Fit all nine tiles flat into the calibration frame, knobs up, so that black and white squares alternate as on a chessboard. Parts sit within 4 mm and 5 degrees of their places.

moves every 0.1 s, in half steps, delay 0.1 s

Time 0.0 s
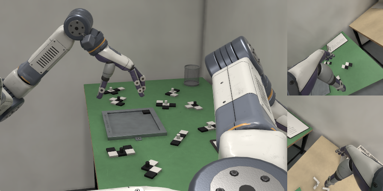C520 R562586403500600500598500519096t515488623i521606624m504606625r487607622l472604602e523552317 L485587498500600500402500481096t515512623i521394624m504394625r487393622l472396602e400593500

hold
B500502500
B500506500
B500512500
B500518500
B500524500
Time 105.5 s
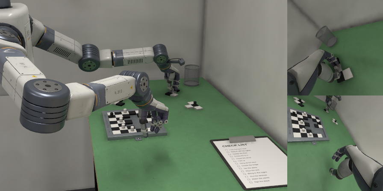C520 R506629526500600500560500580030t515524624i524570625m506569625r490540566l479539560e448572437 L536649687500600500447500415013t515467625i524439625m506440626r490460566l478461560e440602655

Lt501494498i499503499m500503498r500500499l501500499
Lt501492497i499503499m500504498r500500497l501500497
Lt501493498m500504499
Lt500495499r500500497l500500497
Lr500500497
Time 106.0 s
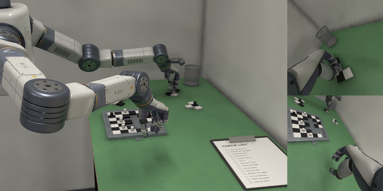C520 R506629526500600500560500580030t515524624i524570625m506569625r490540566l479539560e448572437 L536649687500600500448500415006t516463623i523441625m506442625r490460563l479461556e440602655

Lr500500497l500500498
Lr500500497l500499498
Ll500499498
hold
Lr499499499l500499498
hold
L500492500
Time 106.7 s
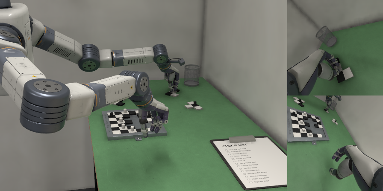C520 R506629526500600500560500580030t515524624i524570625m506569625r490540566l479539560e448572437 L536649687500600500448500415006t515463624i523441625m506442625r490459558l478459552e440602655

L500484500r500499499
L501472501
L499466501
L497458497500502500500
L496458490500506500500
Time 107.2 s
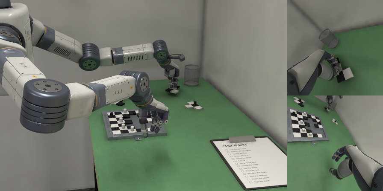C520 R506629526500600500560500580030t515524624i524570625m506569625r490540566l479539560e448572437 L536642687500600500447500415006t515463624i523441625m506442625r490458557l478459552e440601656

L496464474500516500500
L491474460499526501500e476514519
L487482450499534501500
L486488445500536500500
L485496441500538500500
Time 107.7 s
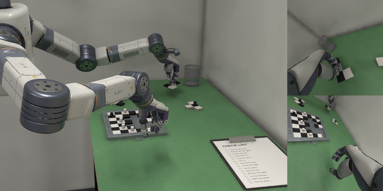C520 R506629526500600500560500580030t515524624i524570625m506569625r490540566l479539560e448572437 L534636679500600500432500427006t515463624i523441625m506442625r490458557l478459552e436603660

L486498440500538500500
L488498441499538501500
L487500444499538501500
L486500445499538499500
L485500444499538499500
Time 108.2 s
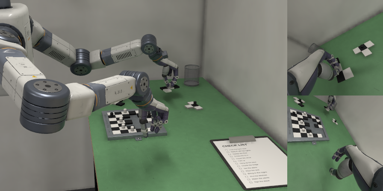C520 R506629526500600500560500580030t515524624i524570625m506569625r490540566l479539560e448572437 L530636663500600500410500456006t515463624i523441625m506442625r490458557l478459552e428610662

L485500444500538500500
L486500443499538501500
L488500441499536501500
L488500441500536500500
L486500443500538500500
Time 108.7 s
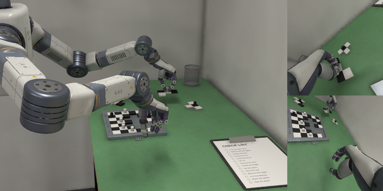C520 R506629526500600500560500580030t515524624i524570625m506569625r490540566l479539560e448572437 L527636650500600500401500484006t515463624i523441625m506442625r490458557l478459552e426612663

L486500443500538500500
L486500443497538500500
L485500441497538500500
L486500443499538501500
L486500443500538500500
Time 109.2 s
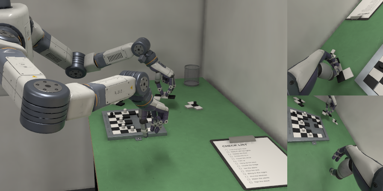C520 R506629526500600500560500580030t515524624i524570625m506569625r490540566l479539560e448572437 L523636633500600500402500520006t515463624i523441625m506442625r490458557l478459552e425613662

L487500444500536500500
L486500443500536500500
L486500443500538500500
L486498443500538500500
L486498443499538501500
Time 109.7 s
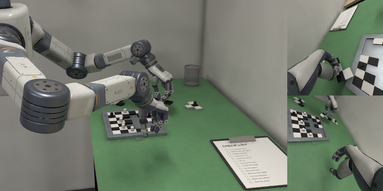C520 R506629526500600500560500580030t515524624i524570625m506569625r490540566l479539560e448572437 L519636619500600501414500551006t515463624i523441625m506442625r490458557l478459552e427613660

L486498443499538501500
L485500444500538500500
L486500448499534499500
L492500467497522500500
L498500486
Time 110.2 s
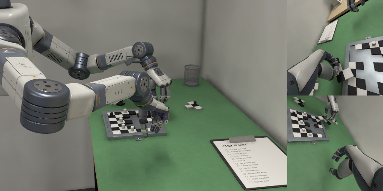C520 R506629526500600500560500580030t515524624i524570625m506569625r490540566l479539560e448572437 L516635607501600500431500573006t515463624i523441625m506442625r490458557l478459552e430612657

L500500497500502500500t499496499m500503499
hold
hold
L494500478500514500500
L490500456500528500500
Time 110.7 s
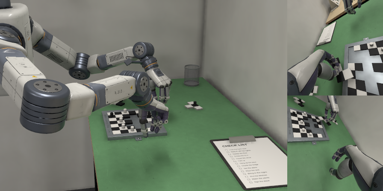C520 R506629526500600500560500580030t515524624i524570625m506569625r490540566l479539560e448572437 L515636605501600500435500576006t515463624i523442625m506442625r490458557l478459552e431612656

L486500443500538500500
L486502443500538500500
L486506443500538500500
L487510444500536500500
L488520451500532500500
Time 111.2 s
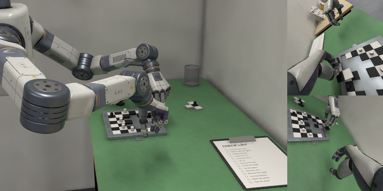C520 R506629526500600500560500580030t515524624i524570625m506569625r490540566l479539560e448572437 L512637590501600500463500593006t515463624i523442625m506442625r490458557l478459552e436611650

L491528460500526500500
L493532477
L496530490499506501500
L500522500
L501514501500500500500
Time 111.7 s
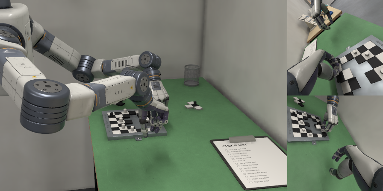C520 R506629526500600500560500580030t515524624i524570625m506569625r490540566l479539560e448572437 L510643585500600500474500597006t515463624i523442625m506442625r490458557l478459552e437612646

L500508500
hold
hold
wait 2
L500502500501496501500t500495499i500501500m500504499
L500504500503494500500
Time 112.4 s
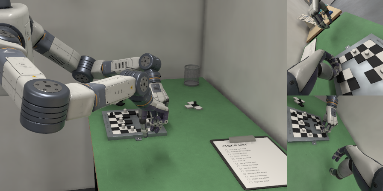C520 R506629526500600500560500580030t515524624i524570625m506569625r490540566l479539560e448572437 L511645585500600500474500597006t515463624i523442625m506442625r490458557l478459552e437613645

L500504497503494500500
L501502499503494500500t500497499m500503499l501500501
Lr500500501
L500500500l500501502
Lt500496499r500500501
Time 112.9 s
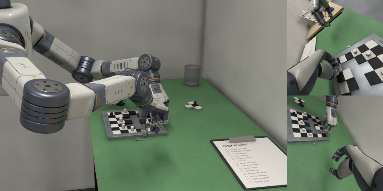C520 R506629526500600500560500580030t515524624i524570625m506569625r490540566l479539560e448572437 L511645585500600502469498595006t515463624i523442625m506442625r490458558l479459553e436613645

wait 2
L500502500
L500504500
L500506500
L500506500
hold
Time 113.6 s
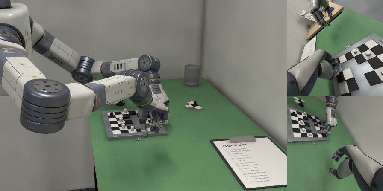C520 R506629526500600500560500580030t515524624i524570625m506569625r490540566l479539560e448572437 L511646585500600502469498595006t515463624i523442625m506442625r490458559l478460554e436613645

hold
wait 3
L500502500
L500504500500502500500
L500506500
hold
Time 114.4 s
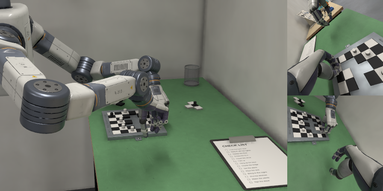C520 R506629526500600500560500580030t515524624i524570625m506569625r490540566l479539560e448572437 L511647585500600502470498595006t515463624i523442625m506442625r490458559l478460554e436613645

L501502499
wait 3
Lt500498499i500501500m500502499
Lt499500500i500501500m500501500
Lt500502500i500498500m500498500
Lt500504500i500495500m500495500
Lt500511500i500489500m500489500r500500502l500500501
Li500491500m500490500r500500503l501501503
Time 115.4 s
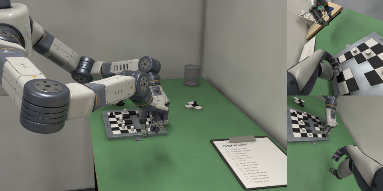C520 R506629526500600500560500580030t515524624i524570625m506569625r490540566l479539560e448572437 L511647585500600502470498595011t515466624i523440625m506440625r490458559l478460554e436613645

Lm500494500r500499503
Lr500500502l501501503
Lr500500502l500500502
Lr500500502l500500502
Lr500500502l500500502
Lr500501501
